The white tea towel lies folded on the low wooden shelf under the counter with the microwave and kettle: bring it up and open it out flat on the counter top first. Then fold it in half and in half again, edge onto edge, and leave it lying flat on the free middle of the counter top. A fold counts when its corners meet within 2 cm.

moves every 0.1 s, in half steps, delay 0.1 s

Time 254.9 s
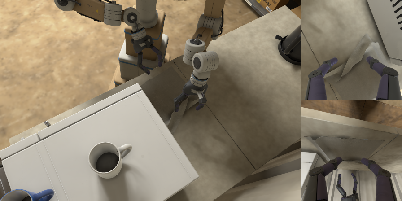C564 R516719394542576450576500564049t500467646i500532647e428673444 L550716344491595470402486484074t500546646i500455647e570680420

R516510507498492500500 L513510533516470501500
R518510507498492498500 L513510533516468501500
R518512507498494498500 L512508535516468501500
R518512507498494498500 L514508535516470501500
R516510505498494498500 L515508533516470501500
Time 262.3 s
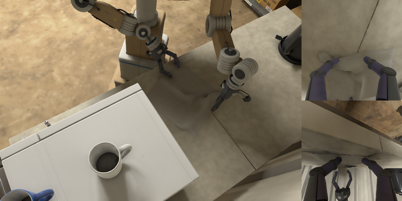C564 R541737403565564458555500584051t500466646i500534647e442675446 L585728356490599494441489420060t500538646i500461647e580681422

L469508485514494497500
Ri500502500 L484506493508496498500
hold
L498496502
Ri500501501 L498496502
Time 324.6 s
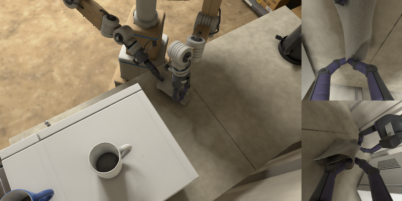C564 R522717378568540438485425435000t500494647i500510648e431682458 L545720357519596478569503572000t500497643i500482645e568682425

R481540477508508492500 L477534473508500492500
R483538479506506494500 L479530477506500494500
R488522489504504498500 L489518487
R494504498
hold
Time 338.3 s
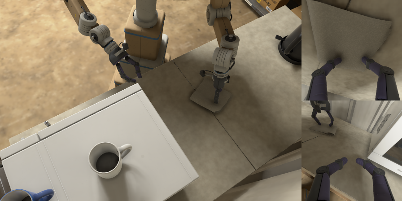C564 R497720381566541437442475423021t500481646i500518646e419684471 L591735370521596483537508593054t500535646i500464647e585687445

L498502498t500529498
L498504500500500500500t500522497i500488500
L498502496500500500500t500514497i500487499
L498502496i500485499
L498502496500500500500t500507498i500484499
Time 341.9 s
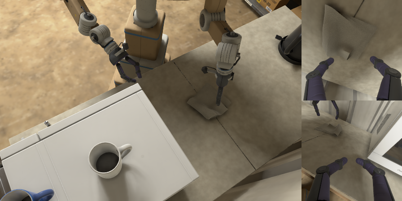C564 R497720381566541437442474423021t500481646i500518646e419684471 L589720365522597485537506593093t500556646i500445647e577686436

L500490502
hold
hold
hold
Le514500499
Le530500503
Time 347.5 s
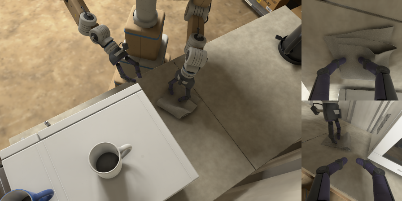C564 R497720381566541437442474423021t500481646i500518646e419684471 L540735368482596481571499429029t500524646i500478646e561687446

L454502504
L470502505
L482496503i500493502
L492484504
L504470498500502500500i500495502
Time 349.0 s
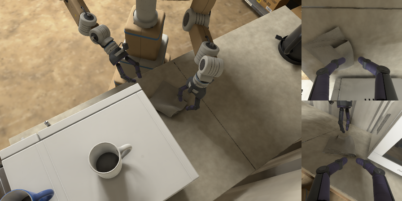C564 R497720381566541437442475423021t500481646i500518646e419684471 L549724353478596485556500417031t500524646i500476647e558682429

hold
Lt500499500i500501500
L504502508504492502500t500497499i500505499
L509510516510482508500t500489497i500516495
L513518521513474513500t500496499i500506498
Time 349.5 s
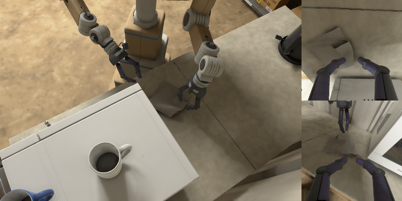C564 R497720381566541437442475423021t500481646i500518646e419684471 L550725354477596486559502420026t500522645i500479646e558682429

L515524519513470513500t500490497i500515495
L513526515513472513500t500503502i500494503
L511526513512476511500
L508524508508484506500
L504520506
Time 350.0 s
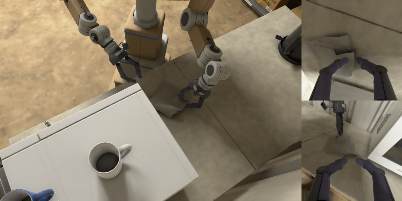C564 R497720381566541437442475423021t500481646i500518646e419684471 L553732358469595491575518437019t500519646i500483646e556682429

L500514504500498500500
L500510502
L500504502
hold
hold
Lt500501500
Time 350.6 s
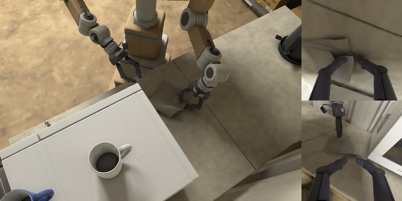C564 R497720381566541437442475423021t500481646i500518646e419684471 L553735358469595491576519438022t500519646i500481647e556682430

Lt500496500i500505500
L500500502
L498502504t500495500i500505500
L496500506t500496500i500505500
L494498508t500496501i500505500
L494496508t500496501i500505500
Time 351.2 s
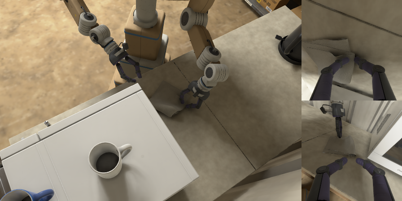C564 R497720381566541437442475423021t500481646i500518646e419684471 L553736359469595491577519438009t500513646i500487647e556682430

L494494506t500496500i500505500
L494494506t500494500i500505500
L496494506t500494500i500505500
L496494506t500495500i500506500
L498494504t500494499i500507499
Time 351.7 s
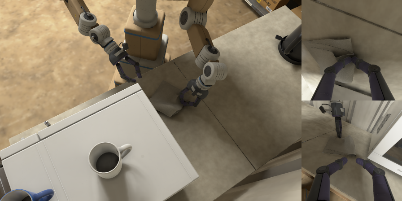C564 R497720381566541437442475423021t500481646i500518646e419684471 L551735360469595491577519438000t500507647i500493648e555683432

Lt500496499i500505498
Lt500486493i500519490
Lt500478487i500532480
Lt500473483i500538474
Lt500474484i500537474
hold
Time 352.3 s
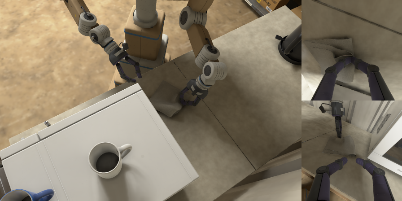C564 R497720381566541437442475423021t500481646i500518646e419684471 L551735360469595491576519438000t500504646i500494648e555683432

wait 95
R522500505506498498500
R548506510514498499500
R567516513520496499500
R577524514522496499500
R580530512522496497500
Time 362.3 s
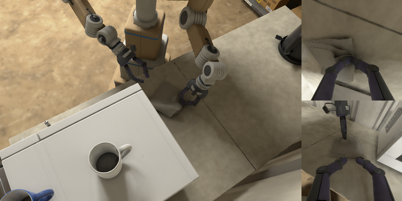C564 R508723382568546443443484419021t500481646i500518646e424685468 L551735360469595491576519438000t500504646i500494648e555683432

R577536514522496497500
R563534513520496499500
R546530510514496501500
R524518507508498500500
R506504504
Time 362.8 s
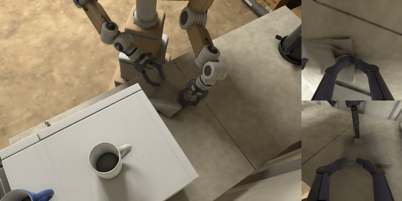C564 R525732385570554454446498416021t500481646i500518646e439684461 L551735360469595491576519438000t500504646i500494648e555683432

R498500504
R502508504 L498498502
R506516502502500500500
R506518502 L500500502
R502514502
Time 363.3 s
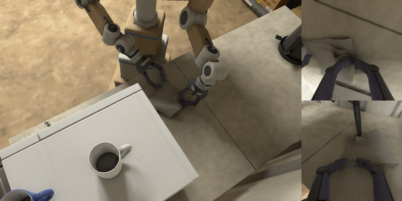C564 R526735385570554454446500416021t500481646i500518646e442683460 L551735360469595491576519438000t500504646i500494648e555683432

hold
L498498504
L502498508
L505498512
Ri500500501 L500496502
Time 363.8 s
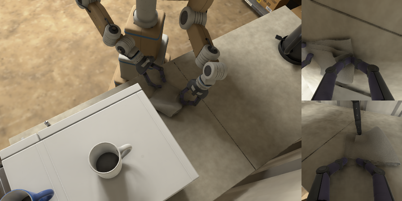C564 R526737385570555454446500416020t500481646i500518646e443683460 L552735360469595491576519438000t500504646i500494648e555683432

hold
hold
L498498502
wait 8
Ri500500499
hold
hold
Ri500501500
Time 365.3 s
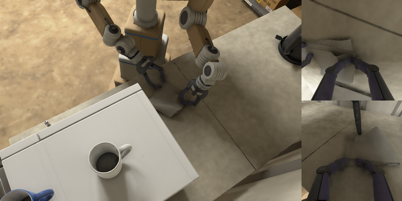C564 R526737385570555454446500416020t500481646i500518646e443683460 L551735360469595491576519438000t500504646i500494648e555683432

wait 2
Rt500502499i500498499
Rt500506498i500492498
hold
R500496502t500505499i500493498
Ri500497499
Rt500501501i500500501
Rt500494502i500508503
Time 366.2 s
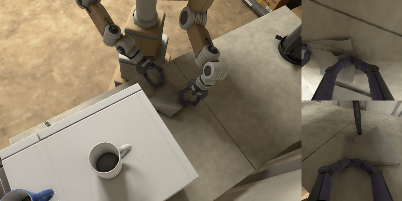C564 R526737385570555454446500416006t500488644i500510644e443683460 L551735360469595491576519438000t500504646i500494648e555683432

hold
hold
hold
Ri500502500
Ri500502500
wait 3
Ri500501501
hold
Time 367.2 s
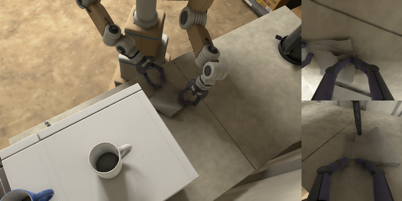C564 R526737385570555454446500416019t500482646i500518646e443683460 L551735360469595491576519438000t500504646i500494648e555683432

hold
hold
hold
hold
hold
hold
Ri500501500
hold
hold
hold
hold
hold
Ri500500499
hold
hold
Ri500500501
Ri500500501
Rt500499500
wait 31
Ri500501500
hold
hold
hold
hold
hold
hold
hold
hold
hold
hold
hold
hold
hold
hold
hold
Ri500500501
Ri500500501
Ri500499500
Ri500500499
hold
hold
hold
hold
hold
hold
hold
hold
hold
hold
hold
hold
hold
hold
hold
hold
hold
hold
L500490504500492498500
L498484504498484498500
L496484504498476496500
L496488504498470494500
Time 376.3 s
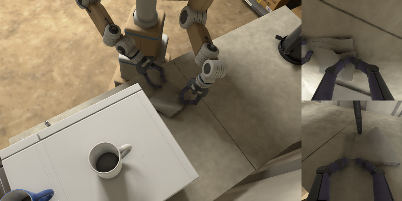C564 R526737385570555454446500416020t500481646i500518646e443683460 L551734360471595488581518444000t500504646i500494648e555683434

L498492504498466494500
L498496506498464494500t500499499i500505498
L498498504498466494500t500500499i500504498
L496498504496464494500t500500499i500503498
L496500504496466494500t500499498i500503498
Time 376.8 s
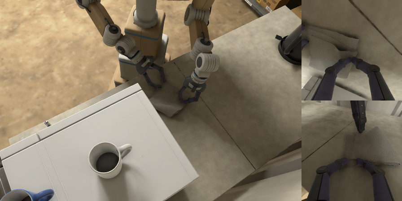C564 R526737385570555454446500416020t500481646i500518646e443683460 L551733360482596479595512472000t500506646i500493648e560686440

L498502504498470494500t500497498i500505497
L498506504498474496500i500506497
L496508504498478496500
L496508504i500505498
L498504502500496500500
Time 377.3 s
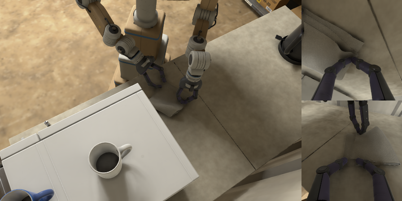C564 R526737385570555454446500416020t500481646i500518646e443683460 L551735361493596474600507496000t500507646i500494647e569688441

L500502506500498502500t500491497i500512495
L504498508500496500500t500482491i500525486
L505498512500494500500t500474485i500536476
L507498516500492500500
L509498520500490500500i500536476
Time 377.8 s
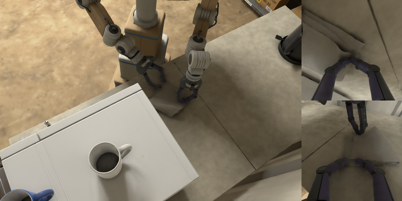C564 R526737385570555454446500416020t500481646i500518646e443683460 L552736362493596474600507500000t500504645i500494647e570688442

L511498521500488500500
L511498521500488500500t500476486
L511498521500488500500t500475486i500537476
L509498518500490500500
L507498514500492498500
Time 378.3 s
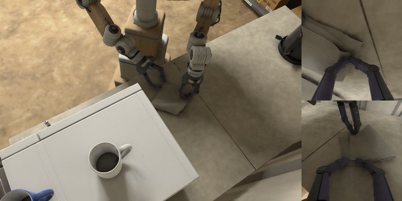C564 R526737385570555454446500416020t500481646i500518646e443683460 L555736367496596473599507511000t500503646i500493647e574688447

L506498510t500476485i500538475
L504498508500498500500
hold
hold
hold
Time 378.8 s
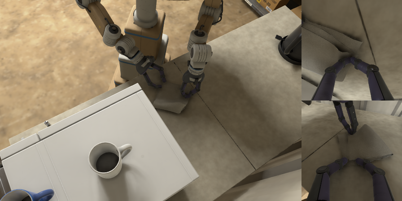C564 R526737385570555454446500416020t500481646i500518646e443683460 L556736369497596473599507514000t500503646i500493647e577688448

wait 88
R498494502 L498492502
R498488502 L498482502
R494484504 L496470498
R490480506 L494460492
R486480507 L487452479498506498500
R484478507 L482452465496514498500
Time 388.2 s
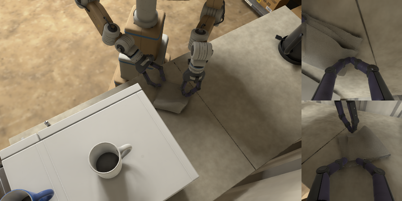C564 R525735385570555454446500416020t500481646i500518646e441683461 L556732368497596473599507514000t500503646i500493647e579688445

R486484505 L476464453496518498500t500496497i500513494
R490490506 L476478453496518498500t500499498i500508496
L483488471498512498500t500500499i500505498
L492494492t500498498i500505497
hold
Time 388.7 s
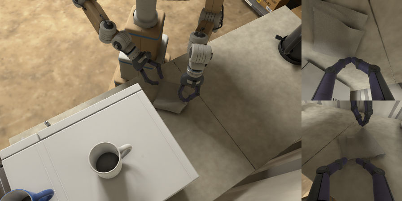C564 R522731386570555454446500416020t500481646i500518646e438684462 L550723357495596471600505501000t500506646i500494647e575686435

hold
Li500505498
Lt500498499
hold
R496496502
hold
R498498502
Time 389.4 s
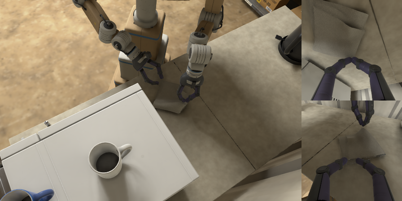C564 R522731386570555454446500416020t500481646i500518646e438684462 L550723357495596471600505501000t500507645i500494647e574686435

Li500504498
hold
L494502498
L486512489
L484516489
L492514496498500500500
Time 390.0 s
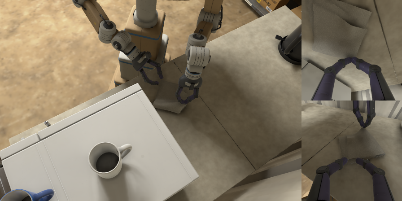C564 R522731386570555454446500416020t500481646i500518646e438684462 L549725356495596471600505501000t500507645i500493647e573686434

L500512506t500492497i500511495
L503512512500496500500t500483492i500524487
L505512514500492502500t500475485i500535476
L507512516500490502500i500535476
L509510518498490500500t500476486i500536476
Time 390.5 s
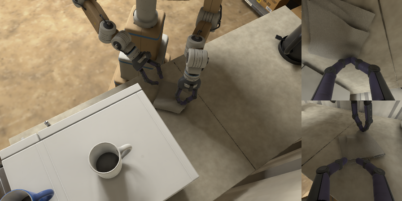C564 R522731386570555454446500416020t500481646i500518646e438684462 L549729357496596471600506504000t500504645i500494646e573687436

L509510518500490500500
L509508518500488502500
L509506516500488502500
L509506516500490500500t500476486i500537476
L507504514500492500500
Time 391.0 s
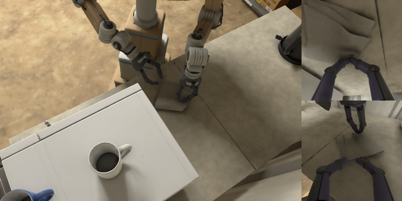C564 R522731386570555454446500416020t500481646i500518646e438684462 L552732361498595470599507514000t500503645i500493647e575688441

L504502510500494500500
Li500538475
hold
hold
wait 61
L498488502t500478487i500535477
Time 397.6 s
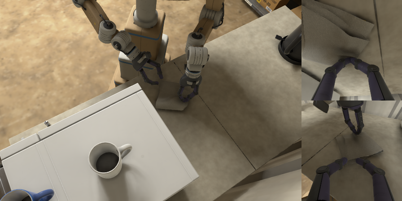C564 R522731386570555454446500416020t500481646i500518646e438684462 L553733363499595470598507518000t500503645i500493647e577688442

L498478500t500492494i500519488
L498468496500504500500t500513500i500494498
L496464498502510498500t500520500i500481499
L498464506504516496500t500520501i500480501e507494478
L501470518506520496500
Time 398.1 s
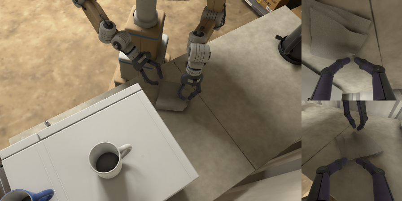C564 R522731386570555454446500416020t500481646i500518646e438684462 L552727362498596471599506513017t500518645i500484646e578687439

L503480530508524496500
L502492540508528494500
L500504544508530494500
L500512542508528494500
L499518532508526496500
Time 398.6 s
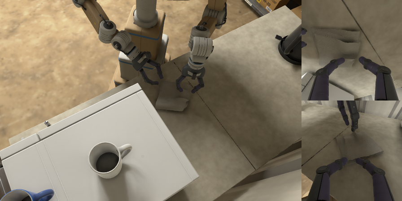C564 R522731386570555454446500416020t500481646i500518646e438684462 L553724370496597478600502492035t500526646i500474647e580687442

L497520520506522496500
L498514510504512498500
L500508506502504498500
hold
hold
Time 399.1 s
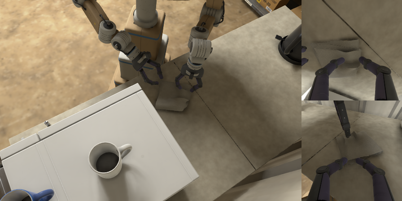C564 R522731386570555454446500416020t500481646i500518646e438684462 L553729374496599483597500476035t500526646i500474647e578688445

hold
L488508501
L480516501
L484518501
L494518504
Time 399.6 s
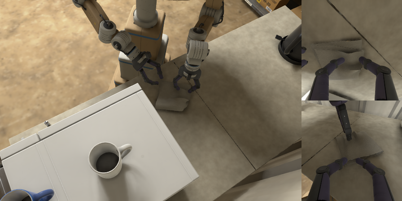C564 R522731386570555454446500416020t500481646i500518646e438684462 L551732374496599484597500476035t500526646i500474647e577688445

L498514504
L500508502
L500502502
L498500502
hold
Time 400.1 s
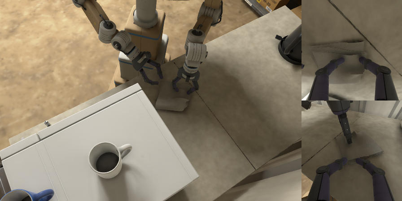C564 R522731386570555454446500416020t500481646i500518646e438684462 L550735374496599483597500476036t500526646i500474647e576688446

L500498502
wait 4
L500498502t500495500i500505500
hold
L502498502t500495500i500505500
L504498500t500495500i500505500
L504498500t500495500i500505500
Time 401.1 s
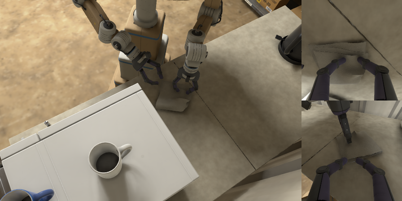C564 R522731386570555454446500416020t500481646i500518646e438684462 L551735374496599483597500476028t500522646i500478647e576688447

L502498500t500495500i500505500
L504498502t500495500i500505500
L504498502t500495500i500506500
L504498500t500495500i500506500
L504498500t500495500i500506500
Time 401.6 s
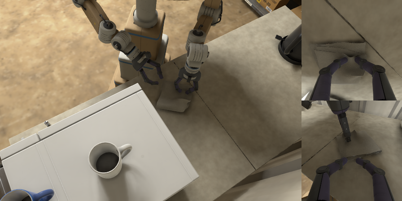C564 R522731386570555454446500416020t500481646i500518646e438684462 L552735374496599483597500476015t500515646i500483647e576688447

L504500500t500494500i500507500
Lt500494500i500507499
L502498502t500494500i500503499
Lt500493499
Lt500493499
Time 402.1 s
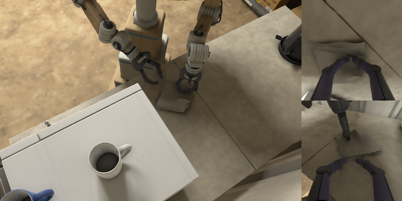C564 R522731386570555454446500416020t500481646i500518646e438684462 L553735374496599483597500476004t500508647i500487648e576688447

Lt500495497i500509496
Lt500488493i500523490
Lt500481487i500533481
Lt500479486i500534479
hold
Li500533479
hold
Lt500480488i500532480
L500488502t500492494i500520489
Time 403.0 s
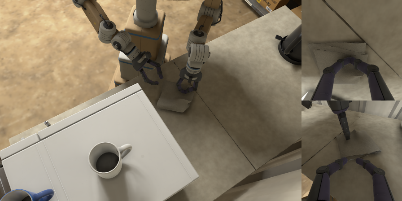C564 R522731386570555454446500416020t500481646i500518646e438684462 L553735374496599483597500476000t500502644i500492646e576688447

L498476502t500515501i500493499
L498466500t500528502i500474501
L498460496t500531502i500471502
L497460484500498504500t500522500
L495468474500496508500
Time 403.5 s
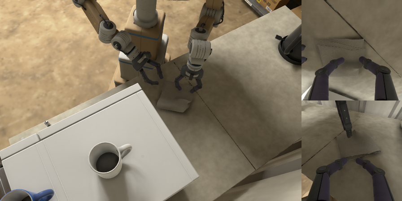C564 R522731386570555454446500416020t500481646i500518646e438684462 L553728373496598483597500476044t500531647i500470647e577688444

L498480466500494510500
L500488460498494510500t500501500i500498500
L500494458497492512500
L500498462497492512500
L501502478500496508500
